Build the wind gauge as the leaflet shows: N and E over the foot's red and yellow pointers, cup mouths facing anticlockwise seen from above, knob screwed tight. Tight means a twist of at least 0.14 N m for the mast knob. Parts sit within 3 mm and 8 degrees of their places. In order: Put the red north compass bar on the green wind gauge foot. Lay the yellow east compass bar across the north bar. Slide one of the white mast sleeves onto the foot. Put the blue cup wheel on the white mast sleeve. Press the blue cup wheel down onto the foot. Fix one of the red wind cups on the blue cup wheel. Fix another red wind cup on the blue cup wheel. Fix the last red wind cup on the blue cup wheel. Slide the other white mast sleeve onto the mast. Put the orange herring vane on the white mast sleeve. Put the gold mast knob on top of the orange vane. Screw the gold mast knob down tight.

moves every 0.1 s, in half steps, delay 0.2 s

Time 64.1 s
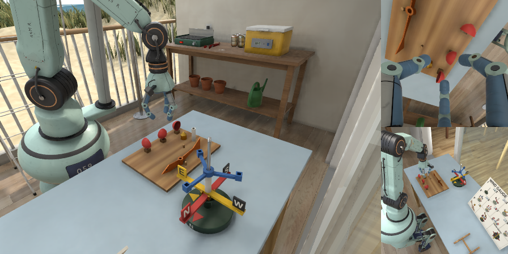C531 R474583418500600499424500565051t500467647i529517647m471517646e408466410

R495538509
R497520501502500501500
hold
hold
hold
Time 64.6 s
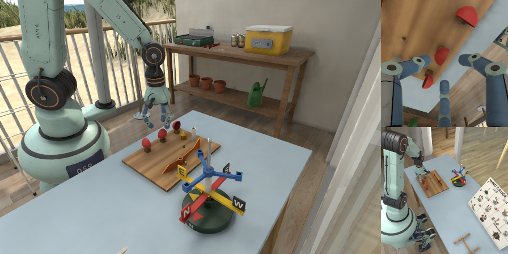C531 R472594423500600500423500563051t500467647i529517647m471517646e413468411

R500514500
R500528500
R501536498500498500500
R501538498
R500532500
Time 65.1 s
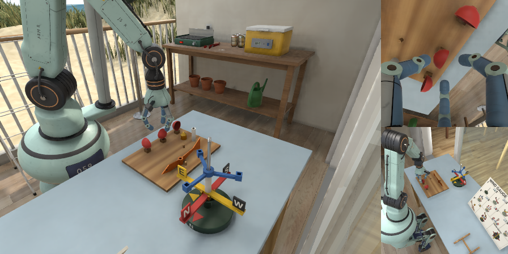C531 R472597423500600500422500563051t500467647i529517647m471517646e417469411

R500522500
R500512500
hold
hold
R499502502t500506500i494497500m504498501
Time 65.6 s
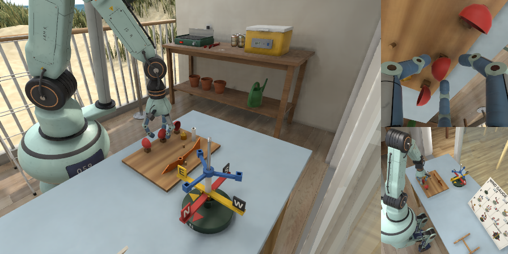C531 R472604423500600500422500563051t500467647i529517647m471517646e422471411

Rt500512500i489493500m509495501
R499502502t500512500i489493500m510494500
Rt500502500i496497500m508495500
Rt500503498i498499498m502499498
Rt500506496i496498496m504498496
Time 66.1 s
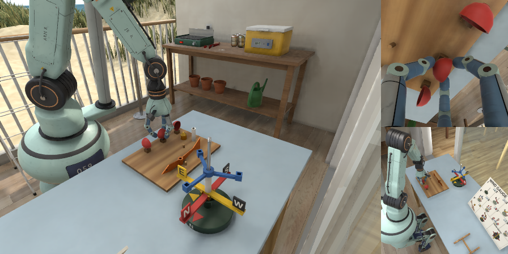C531 R472604423500600500422500563031t500474648i519511647m480511647e422471411

Rm503498497
Rt500510497i494497498m505497498
Rt500509498
R500496500i497498500m502499500
R501488498
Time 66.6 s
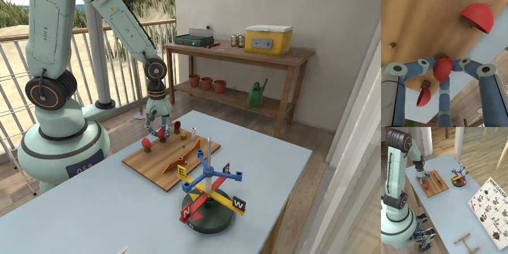C531 R472604423500600500422500563022t500475647i513508643m486508643e422471411

R501480498
R501474498
R505468498500502500500
R514452490t500508497i498497499m502497499
R528442476500506500500
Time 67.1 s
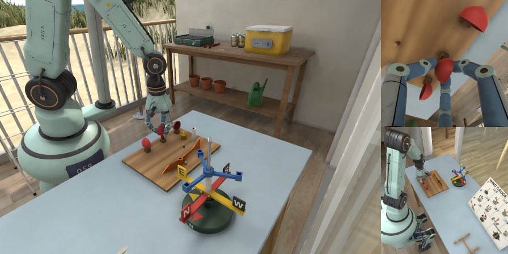C531 R473599422500600500422500563021t500478646i513509644m486510644e418469411

R552436460500516500500
R572442446500524500500
R584454436502532501500
R589464429502536501500
R588470424502538501500
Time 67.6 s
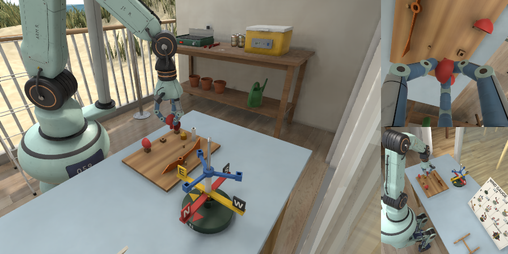C531 R488583410500600501435499576018t500479646i511509644m488510643e417469409

R583472422500540500500
R576470418500538500500
R567470412500538500500
R561472407500538500500
R556472403500538500500
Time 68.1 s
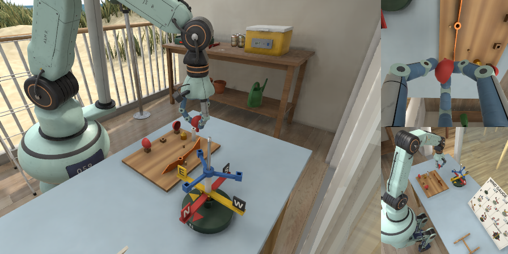C531 R510574388500600503466497594018t500479646i511509644m488510643e432477402

R548470401501538498500
R540470400502538501500
R534472398502538501500
R533476397500532500500
R529480406500522500500
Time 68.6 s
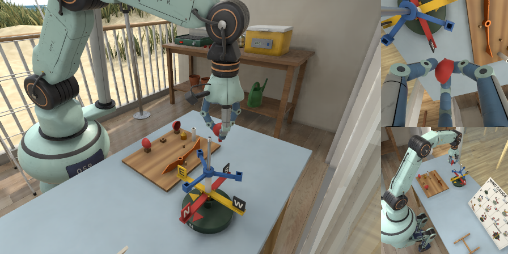C531 R522566360500600505503495600018t500479646i511509644m488510643e443490391

R525488417500514500500
R520500437498508499500
R513510460
R506518483
R502518494
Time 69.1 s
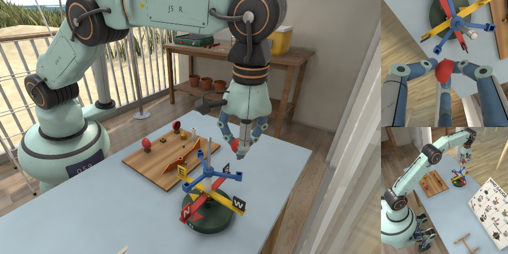C531 R528564341501600505515495599018t500479646i511509644m488510643e452505381

R500512500
hold
hold
R499500497496506500500
R499500497491514501500
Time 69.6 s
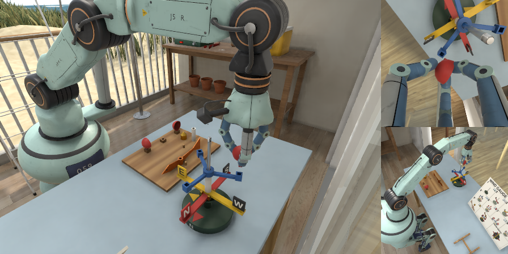C531 R528567340501600505515495599018t500479646i511509644m488510643e452506380

R499498497489516500500
R497498497489514500500
R499498497494510500500
R500500500497504501500
hold
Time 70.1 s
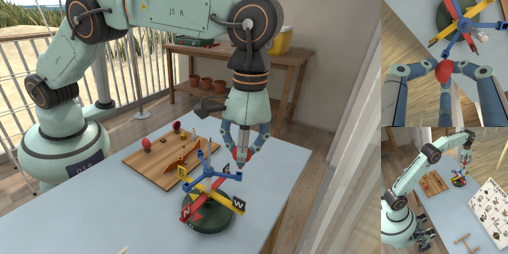C531 R528567339501600497527503596018t500479646i511509644m488510643e451503382

R500500500
hold
R498506499501500498500
R498512499
R498512499
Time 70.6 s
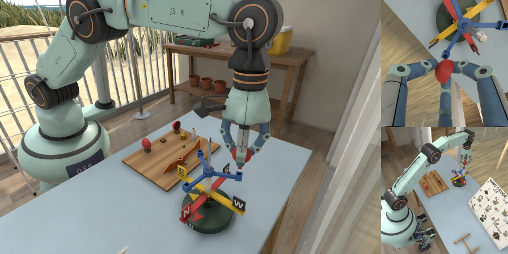C531 R528567339501600496527503596018t500479646i511509644m488510643e451502383

R498512499
R500510500
R500508500
R501506498
R501504498
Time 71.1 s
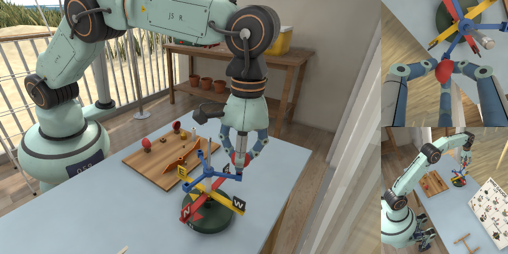C531 R528570339501600497527503596018t500479646i511509644m488510643e451502382

R500502500
R497504501
R499504502
R502504501
hold
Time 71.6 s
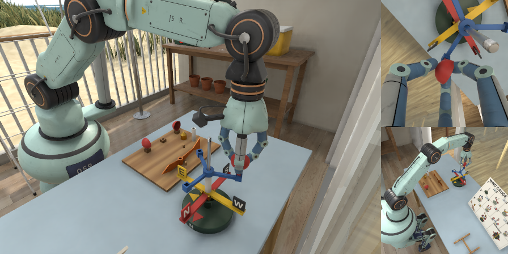C531 R527571339501600497527503596018t500479646i511509644m488509643e451502382

hold
hold
R501500498
R503502499
R500502500
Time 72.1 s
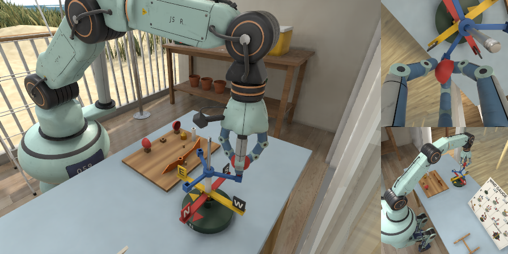C531 R528572339501600497527503596018t500479646i511509644m488509643e451503382

R497502501
R497502501
R500502500
hold
hold
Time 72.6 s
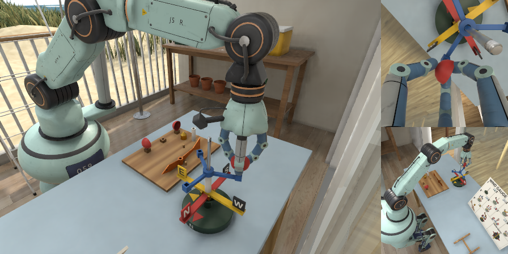C531 R528572339501600497527503596018t500479646i511509644m488509643e451502382

hold
R504504501499496502500
R505508504500494504500
R503510503500492506500
R501510503500492506500
R502508505500492506500
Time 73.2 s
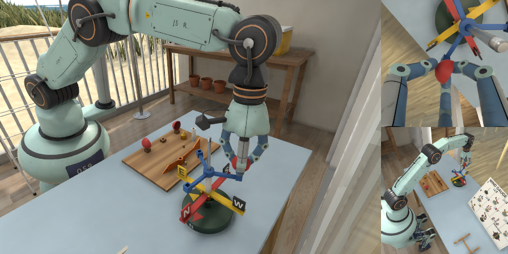C531 R528574339498600497523504597018t500479646i511509644m488509643e453505382

R502508505500492506500
R501506503
hold
R500500500
hold
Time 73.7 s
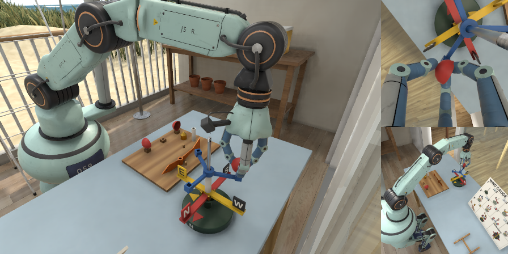C531 R528575340495600496518505598018t500479646i511509644m488509643e455507382

Rt500506498m499498500
R500500504t500502499i505499501m495500501
R502500507t500494500i512504502m488504503
Rt500488500i518507503m484507503
R502498501t500489500i517507503m484507503
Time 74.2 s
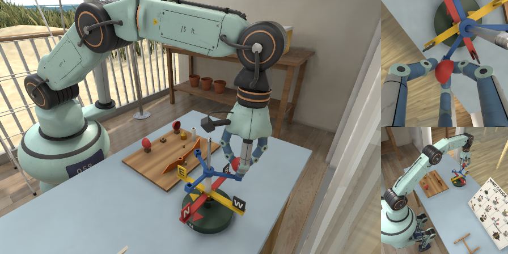C531 R529575341495600496518505598023t500477646i513510644m485511644e455507383

R500488500i510505501m491504501
R499476502i503502500m497502500
R500470500
R499468502
R492472516
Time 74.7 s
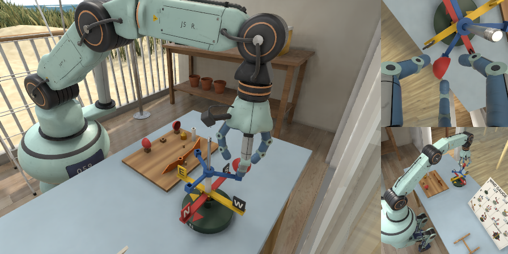C531 R529571341495600496518505598052t500466646i529517646m471517646e455507383

R484476537
R470482563500504500500
R457488584500508500500
R449494594501512498500
R447498600501516498500
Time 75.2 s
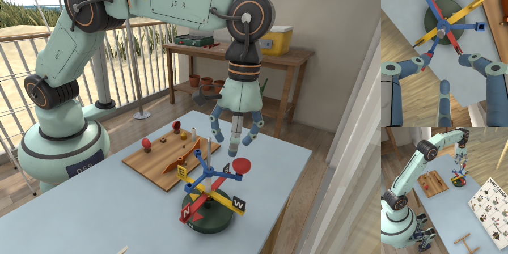C531 R523565354495600496521505598052t500466646i529517646m471517646e446493390

R441498600501518498500
R436500596503518499500
R431502587503518499500
R422502582503518499500
R412500576503518499500
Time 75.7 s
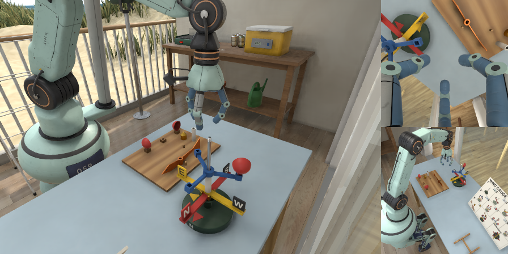C531 R506565380497600496537504593052t500466646i529517646m471517646e427475402

R404498568503520499500
R398498562503520499500
R398504554504518500500
R401524548504518500500
R408544540502518501500
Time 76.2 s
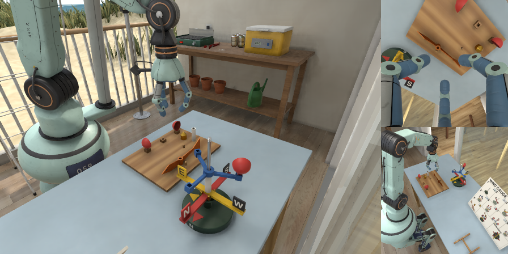C531 R479566399500600498553502585052t500466646i529517646m471517646e402465409

R426568532502516501500
R449584521502512501500
R474584514502508501500
R488574508502504501500
R494554504
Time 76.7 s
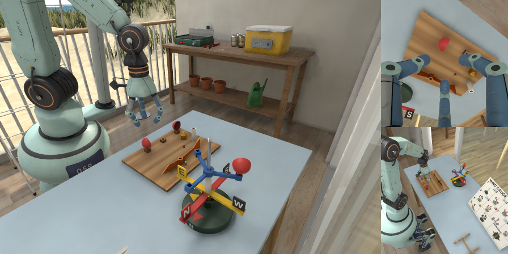C531 R462585407500600499564500577052t500466646i529517646m471517646e397464410

R497536501
R500518500
R500506500
hold
hold
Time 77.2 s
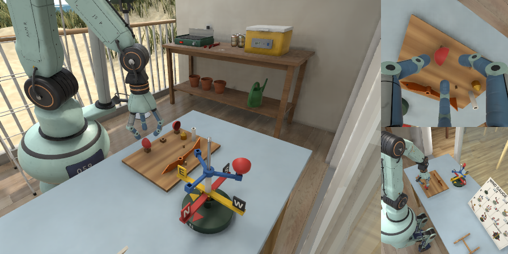C531 R461593407500600500564500577052t500466646i529517646m471517646e404465409

R500514500
R500530500500498500500
R500538500500496500500
R501540498
R499534497
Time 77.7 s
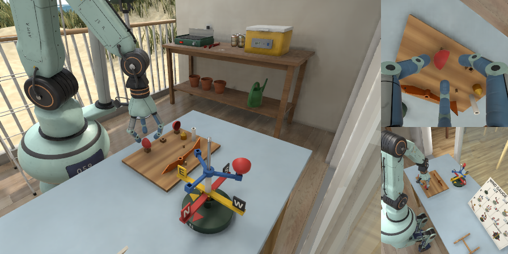C531 R461599407500600500563500578052t500466646i529517646m471517646e409467408

R500522500
R499510502
R500504500
hold
hold
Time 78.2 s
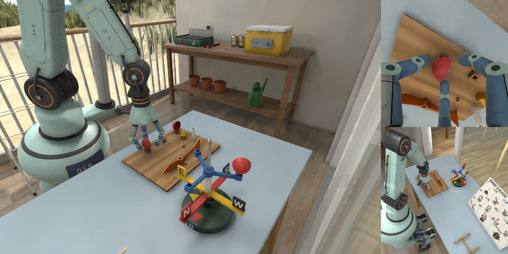C531 R461604407500600500563500578052t500466646i529517646m471517646e414468407

R499498502t500505500i495497500m504497500
Rt500511500i490494500m509494500
R501500503t500511500i490494500m509494500
Rt500511500i491494500m510494500
Rt500501499i499499499m501500499
Rt500504497i497498497m502499497
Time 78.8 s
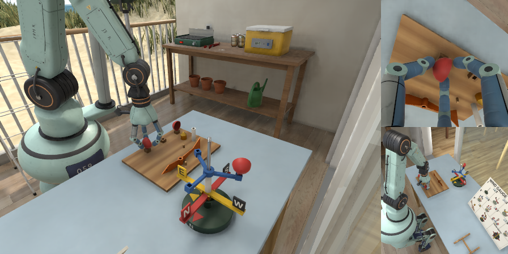C531 R461604407500600500563500578031t500475648i519511647m480511646e414468407

Rt500504497m502499497
Rt500509497i494497498m506497498
hold
R500496500m503498500
R499486497
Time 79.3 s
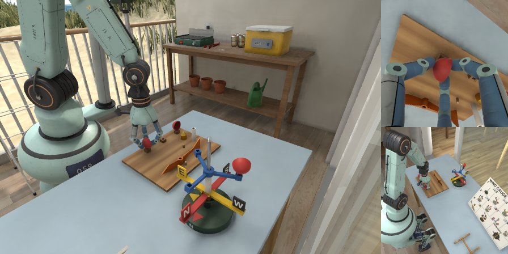C531 R461604407500600500563500578022t500475646i514508644m486509643e414468407

R497478497
R496474499t500508498i499498499m501498499
R500464494500502500500i499497499
R506446483500506500500m501497499
R509434460500516500500
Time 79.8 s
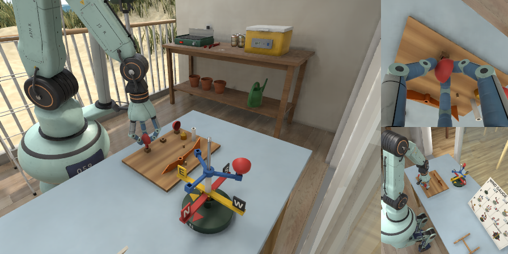C531 R460598406500600500563500577019t500478646i512509644m487509643e407466408

R509434431498532499500
R511442410498548499500
R510454401498558499500
R513462398498564499500
R517466398499564497500
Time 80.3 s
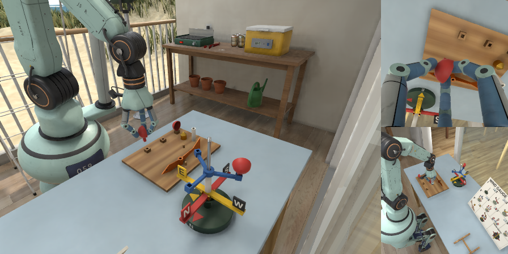C531 R463581387501600500586499551019t500478646i512509643m487509643e398464410

R528466397499566497500
R539468397498566499500
R548470401498566499500
R557470406497564497500
R565468413497564497500
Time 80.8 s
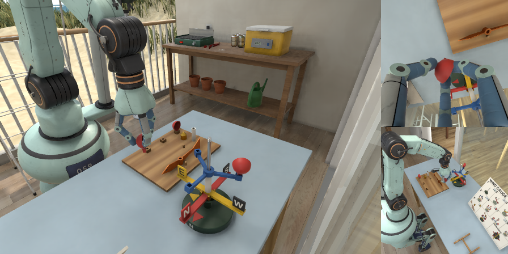C531 R471572360502600499600498492019t500478646i512509643m487509643e407467403

R572468422499564497500
R574470428500556496500
R574476430500546496500
R566486439499530497500
R552496453499516497500
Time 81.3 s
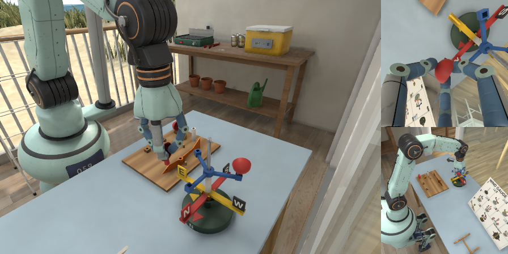C531 R491563338503600497580496441019t500478646i511509643m488509643e423476391

R535506470
R516516487498502499500
R505518498
R499512502
hold
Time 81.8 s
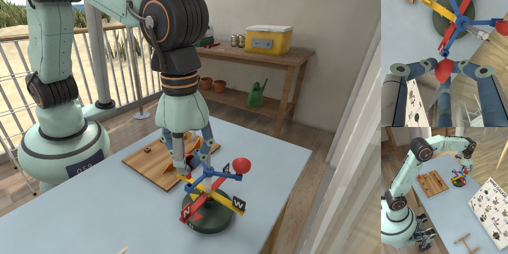C531 R499566331504600497575495434018t500478646i511509643m488509643e430483385

hold
hold
R505500498505500508500
R510500495510498519500
R515502495512498524500
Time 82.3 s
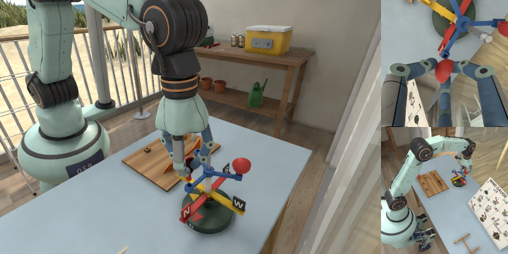C531 R499566331501600498576498435018t500478646i511509643m488509643e431484384

R512502496510498523500
R507502498506500513500
R503500499502500505500
hold
hold
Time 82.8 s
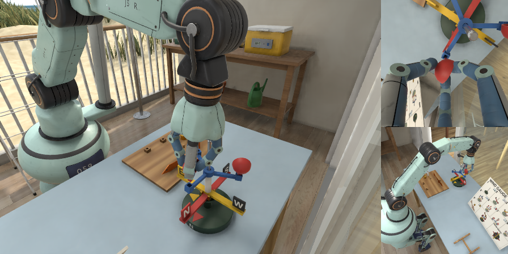C531 R501566330486599505575514436018t500478646i511509643m488509643e440494378

R497508501
R497512501499500502500
R497512501
R500512500
R500510500
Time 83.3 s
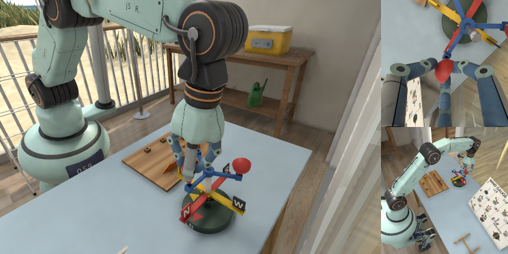C531 R501568330485599505575514436018t500478646i511509643m488509643e441494378

R500508500
R498506499
R498504499
R500504500
R503504503
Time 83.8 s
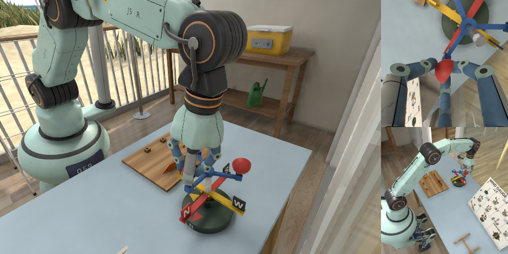C531 R500570330485599505575515436018t500478646i511509643m488509643e441495378

R501504503
R500504500
hold
hold
hold
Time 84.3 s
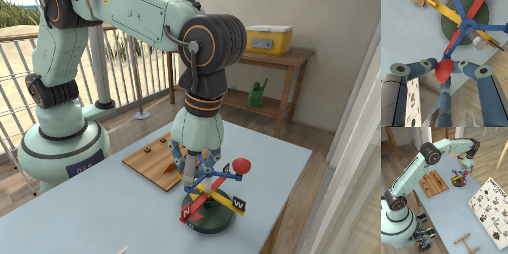C531 R501571330485599505575514436018t500478646i511509643m488509643e441495378

R496504499501500496500
R496508499502500494500
R496508500500500494500
R497508501500500494500
R497506501502500494500
R496508499502500494500
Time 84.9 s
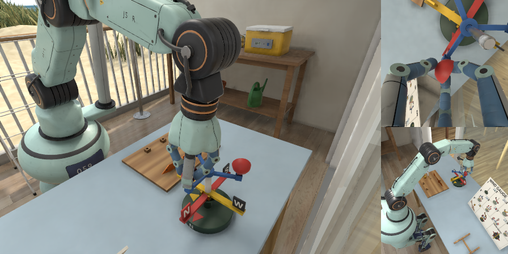C531 R500573330489599506576512436018t500479646i511509643m488509643e439493378

R494510498501502492500
R496508500
R497504501501500496500
hold
hold
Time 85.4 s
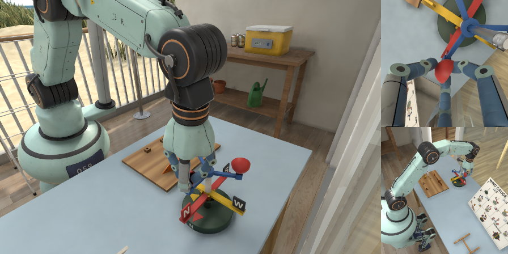C531 R499575330495600507576509435018t500479646i511509643m488509643e437491379

hold
R503500497t500504498i502498501m498499501
R506500496t500498499i508502502m492502502
R505502498t500491500i515506503m486506503
R503498499t500489501i517507503m484507503
